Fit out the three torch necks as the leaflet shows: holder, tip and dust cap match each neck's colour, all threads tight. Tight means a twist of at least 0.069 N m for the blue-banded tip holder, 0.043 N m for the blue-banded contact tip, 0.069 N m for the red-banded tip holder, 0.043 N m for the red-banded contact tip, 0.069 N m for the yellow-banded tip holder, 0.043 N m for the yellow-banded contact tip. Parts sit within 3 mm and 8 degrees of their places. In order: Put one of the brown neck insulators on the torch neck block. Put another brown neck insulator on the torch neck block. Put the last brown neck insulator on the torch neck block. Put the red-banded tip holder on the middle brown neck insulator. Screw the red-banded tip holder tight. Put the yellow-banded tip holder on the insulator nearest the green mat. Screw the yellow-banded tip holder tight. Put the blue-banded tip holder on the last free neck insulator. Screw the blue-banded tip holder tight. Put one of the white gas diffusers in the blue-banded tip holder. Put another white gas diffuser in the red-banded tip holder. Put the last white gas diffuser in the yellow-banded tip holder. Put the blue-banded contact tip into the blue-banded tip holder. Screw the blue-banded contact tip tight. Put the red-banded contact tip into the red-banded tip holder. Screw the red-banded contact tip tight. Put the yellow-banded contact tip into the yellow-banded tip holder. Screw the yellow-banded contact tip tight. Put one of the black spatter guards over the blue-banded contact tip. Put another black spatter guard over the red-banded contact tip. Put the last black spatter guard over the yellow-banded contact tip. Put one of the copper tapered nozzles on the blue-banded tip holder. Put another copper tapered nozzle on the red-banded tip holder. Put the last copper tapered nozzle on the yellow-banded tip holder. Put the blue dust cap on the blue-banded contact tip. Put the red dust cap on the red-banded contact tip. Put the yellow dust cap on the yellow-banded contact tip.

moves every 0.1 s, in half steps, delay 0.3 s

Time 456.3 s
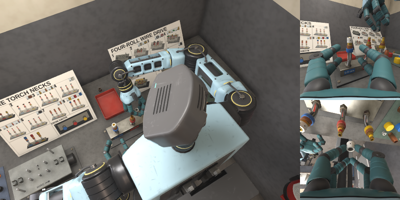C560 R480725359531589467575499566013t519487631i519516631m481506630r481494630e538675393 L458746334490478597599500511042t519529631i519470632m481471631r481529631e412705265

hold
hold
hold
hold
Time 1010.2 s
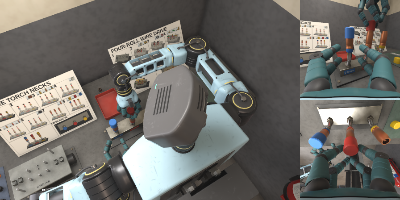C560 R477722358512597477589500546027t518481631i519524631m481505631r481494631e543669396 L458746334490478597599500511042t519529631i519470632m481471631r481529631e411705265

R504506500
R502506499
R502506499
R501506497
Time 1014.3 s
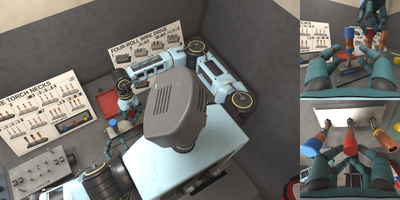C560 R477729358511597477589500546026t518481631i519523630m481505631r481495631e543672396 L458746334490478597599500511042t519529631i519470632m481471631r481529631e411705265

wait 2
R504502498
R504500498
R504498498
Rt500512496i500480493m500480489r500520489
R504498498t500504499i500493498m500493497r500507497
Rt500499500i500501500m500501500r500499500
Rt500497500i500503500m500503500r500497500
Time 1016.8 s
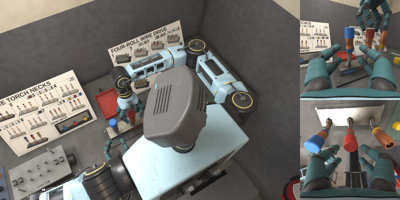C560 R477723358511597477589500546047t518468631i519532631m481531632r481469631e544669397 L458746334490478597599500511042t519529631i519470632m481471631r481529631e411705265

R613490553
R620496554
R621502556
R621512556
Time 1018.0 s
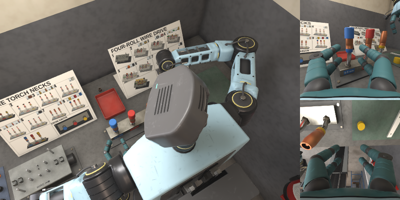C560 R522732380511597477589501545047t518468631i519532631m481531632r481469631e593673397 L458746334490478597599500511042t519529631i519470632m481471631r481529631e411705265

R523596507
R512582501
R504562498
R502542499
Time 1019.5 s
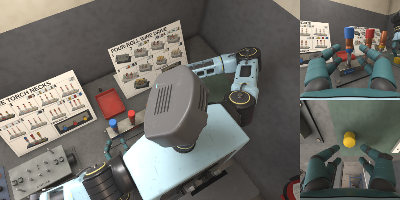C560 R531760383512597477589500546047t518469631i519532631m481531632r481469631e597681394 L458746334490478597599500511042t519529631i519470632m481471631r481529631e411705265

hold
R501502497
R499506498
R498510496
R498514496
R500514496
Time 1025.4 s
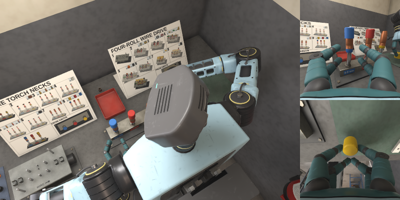C560 R531756383511597478589500546029t519479631i519524631m481509629r481495629e598679394 L458746334490478597599500511042t519529631i519470632m481471631r481529631e411705265

R492366492t500510497i500484495m500489495r500511495
R476376484
R442400473
R411426463e401476537
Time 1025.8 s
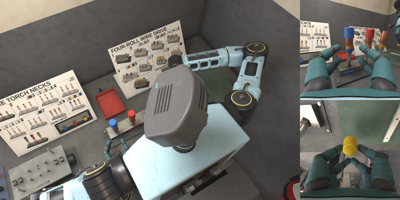C560 R530732383511597478589500545028t519479630i519523631m481508629r481496629e600671394 L458746334490478597599500511042t519529631i519470632m481471631r481529631e411705265

R389450453e377480539
R383464447
R387474447
R396480452
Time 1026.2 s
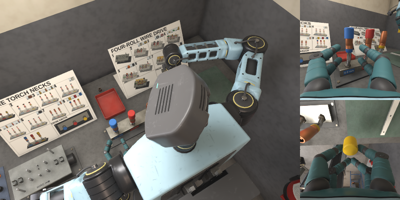C560 R521719379511597478589500546028t519479630i519523631m481508629r481497629e588667399 L458746334490478597599500511042t519529631i519470632m481471631r481529631e411705265

R415498461
R436514469
R463524481
R483524490
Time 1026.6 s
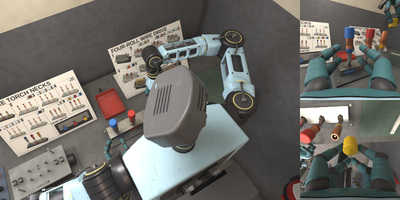C560 R503715371512597478589499546028t519479630i519523631m481508629r481497629e569666402 L458746334489478597599500511042t519529631i519470632m481471631r481529631e411705265

R497516497
Rt500506498i500489497m500494497r500506497
Rt500503499i500493498m500498499r500502499
hold
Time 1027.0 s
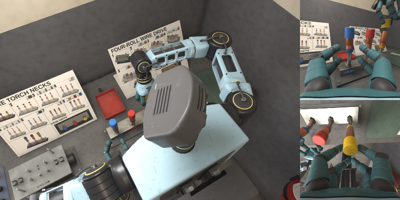C560 R496718368512597477589500546028t519479630i519523631m481508629r481497629e563667401 L458746334490478597599500511042t519529631i519470632m481471631r481529631e411705265

hold
R502500499t500505499i499494499
R504504498
R504510498
R504512498
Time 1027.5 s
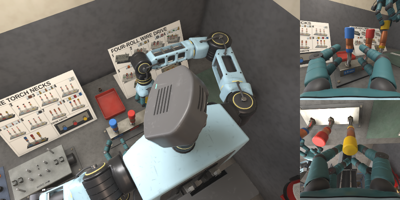C560 R496719368512597477589500546029t519478631i519524631m481509629r481496629e564668401 L458746334490478597599500511042t519529631i519470632m481471631r481529631e411705265

R504514498
R504514500t500504499i499492498
R504514500
hold
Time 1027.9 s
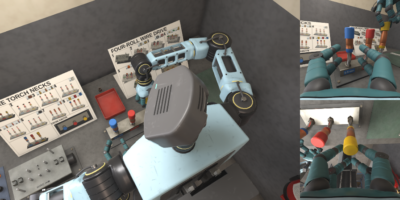C560 R497721368512597477589500546029t519479631i519524631m481509629r481496629e564668401 L458746334490478597599500511042t519529631i519470632m481471631r481529631e411705265

R502504499
hold
hold
hold
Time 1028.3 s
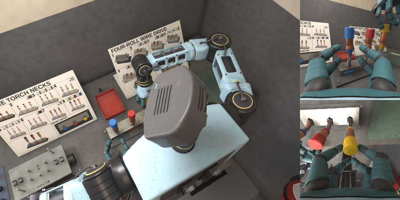C560 R497723369512597477589500546029t519479631i519524631m481509629r481496629e564669401 L458746334490478597599500511042t519529631i519470632m481471631r481529631e411705265

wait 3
R504500498
hold
R502502499
R502504499
hold
R504504498
R504504498
R502504499
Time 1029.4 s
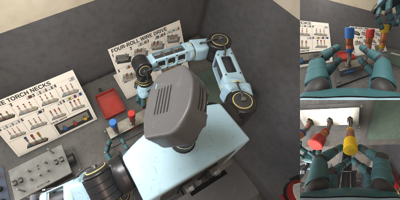C560 R497723369512597477589500546029t519479631i519524631m481509629r481496629e564670401 L458746334490478597599500511042t519529631i519470632m481471631r481529631e411705265

R502504499
R502504499
R501504497
R501506497
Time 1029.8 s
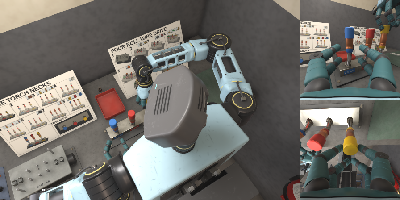C560 R497724369512597477589500546029t519479631i519524631m481509629r481496629e564670401 L458746334490478597599500511042t519529631i519470632m481471631r481529631e411705265

R501506497
R502506499
R504506498
R502506499
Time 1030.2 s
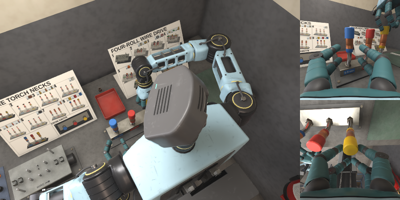C560 R497725368512597477589500546029t519479631i519524631m481509629r481496629e564670401 L458746334490478597599500511042t519529631i519470632m481471631r481529631e411705265

R502506499
R502506499
R504506498
R504506498
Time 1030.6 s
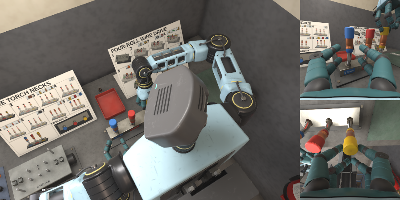C560 R497726368512597477589500546029t519479631i519524631m481509629r481496629e564671401 L458746334490478597599500511042t519529631i519470632m481471631r481529631e411705265

hold
R502504499
R502504499
R502506499
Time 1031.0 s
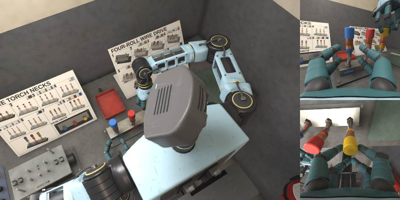C560 R497727368512597477589500546029t519479631i519524631m481509629r481496629e564671401 L458746334490478597599500511042t519529631i519470632m481471631r481529631e411705265

R502506499
R502506499
R502506499
R501506497
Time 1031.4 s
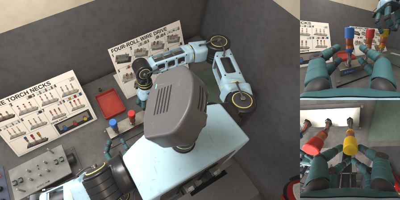C560 R497728369512597477589500546029t519479631i519524631m481509629r481496629e564672401 L458746334490478597599500511042t519529631i519470632m481471631r481529631e411705265

R503506497
hold
R502498499i499490497m500495498r500504498
Rt500505499i499489497m500494498r500505498
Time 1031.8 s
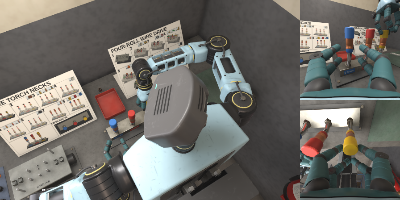C560 R497729369512597477589500546029t519479631i519524631m481509629r481496629e564672401 L458746334490478597599500511042t519529631i519470632m481471631r481529631e411705265

Ri499490497
Ri499490497
Ri499490497
hold
Rt500504499i499493498m500497499r500502499
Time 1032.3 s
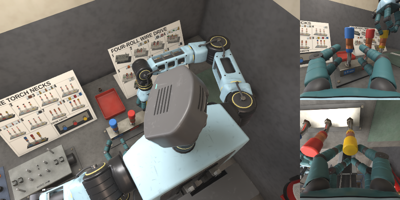C560 R497729368512597477589500546028t519479631i519523631m481509630r481496629e564672401 L458746334490478597599500511042t519529631i519470632m481471631r481529631e411705265

Ri499493498
Ri499493498
Ri499492498
hold
Ri499491497m500496498r500504498
R502500499i499491497
R502502499i499491497
Ri499491498
R502504499
Rt500505499i499490498m500495498r500505498
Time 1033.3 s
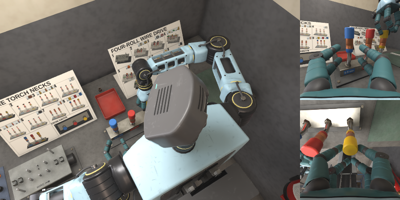C560 R497729368512597477589500546028t519478631i519523630m481509630r481496629e564672401 L458746334490478597599500511042t519529631i519470632m481471631r481529631e411705265

R504504498t500507499i499488497m500493497r500507497
Rt500508498i499486496m500491496r500509496
Rt500509497i499484495m500489495r500510495
R502504499t500511497i499482494m500487494r500512494
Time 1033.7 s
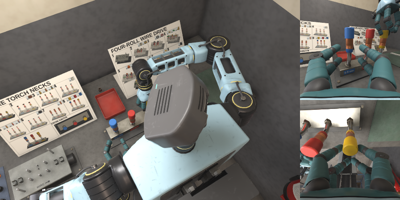C560 R497729368511597477589500546028t519479631i519523630m481509629r481496629e564672401 L458746334490478597599500511042t519529631i519470632m481471631r481529631e411705265

Rt500512496i499481493m500486492r500513492
Ri499481494m500486493
Ri499481494
Rt500511497i499481493r500513493
hold
R502502499
R502500499i499481493
Rt500506499i499490498m500493497r500507497
Rt500501500i500501500m500501500r500500499
Rt500498500i500502500m500502500r500498500
Rt500496500i500504500m500504500r500496500
Rt500489500i500510500m500516501r500483501
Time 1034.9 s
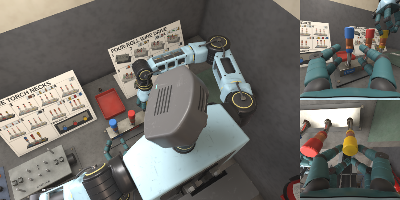C560 R497729368511597477589500546029t519479631i519524631m481509630r481496629e564672401 L458746334490478597599500511042t519529631i519470632m481471631r481529631e411705265

Rt500485500i500515500m500521501r500475502
Rt500492500i500510500m500519501r500477501
Rt500498500i500502500r500484501
Ri500497500m500506500
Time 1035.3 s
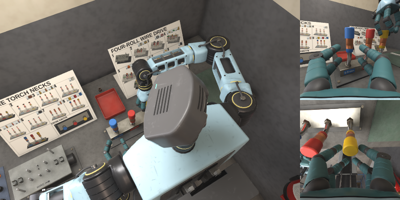C560 R497729368512597477589500546052t519467631i519535631m481524631r481479631e564672401 L458746334490478597599500511042t519529631i519470632m481471631r481529631e411705265

hold
hold
hold
hold
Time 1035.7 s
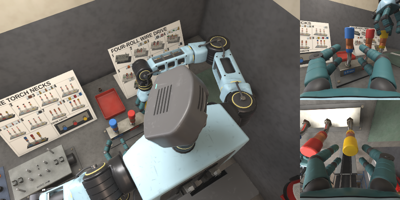C560 R497729368512597477589500546051t519467631i519534631m481532631r481468631e564672401 L458746334490478597599500511042t519529631i519470632m481471631r481529631e411705265

hold
R504500498
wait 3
R502492499 L502498495
R502486499 L500498491
R502474499 L499496483
R502466499 L498494475
R502454499 L497492469
R504446498t500499500m500501500r500499500 L496490462
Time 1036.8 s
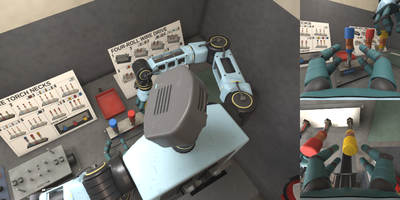C560 R497728368512597477589500546050t519467631i519534631m481532631r481468631e564672401 L458746333490478597599500511042t519529631i519470632m481471631r481529631e411705264

R512434501 L496490456
R520430506t500498500i500502500m500503500r500497500 L494488452
R533424510 L494488448e498480461
R542426510t500497500i500503500m500503500r500497500 L494488448e500480456
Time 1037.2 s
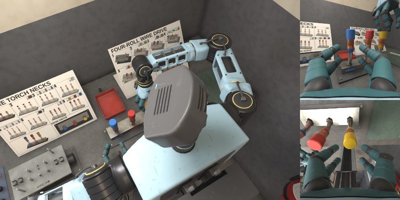C560 R497720368511597477589500546051t519466631i519534631m481533631r481467631e565668401 L457745327490478597599500511042t519529631i519470632m481471631r481529631e410703261

R545432508 L495488450
R543440507t500498500i500503500m500503500r500497500 L497488453
R538448507 L497488458
R534456509t500499500 L495490465
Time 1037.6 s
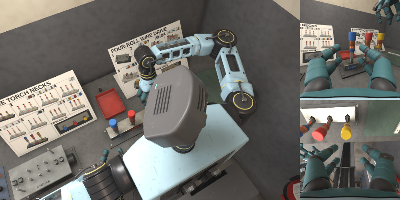C560 R502709370511597477589501545055t519464631i519535631m481535631r481465631e570663402 L456743320490478597599500511042t519529631i519470632m481471631r481529631e410700255

R529464507 L498492475
R523472507 L499496483
hold
R508492503
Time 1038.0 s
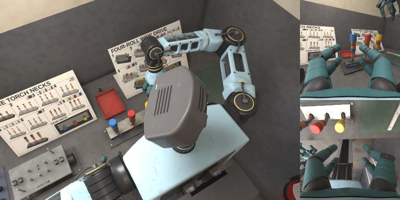C560 R508701371511597478589501546058t519463631i519538631m481537631r481463631e575661401 L455741314490478597599500511042t519529631i519470632m481471631r481529631e410697252

hold
hold
hold
hold
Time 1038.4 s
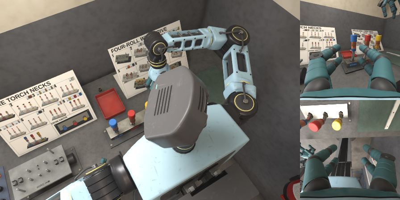C560 R510698372511597477589500546059t519463631i519538631m481538631r481463631e577660401 L455741312490478597599500511042t519529631i519470632m481471631r481529631e410697252

hold
hold
hold
hold
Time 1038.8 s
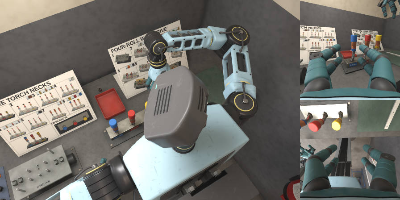C560 R510698372512597477589500546059t519463631i519538631m481538631r481463631e577660401 L455741312490478597599500511042t519529631i519470632m481471631r481529631e410697252

hold
hold
hold
hold
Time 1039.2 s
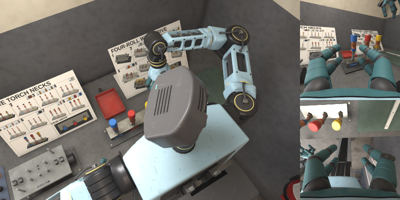C560 R510698372512597477589500546059t519463631i519538631m481538631r481463631e577660401 L455741312490478597599500511042t519529631i519470632m481471631r481529631e410697252

done
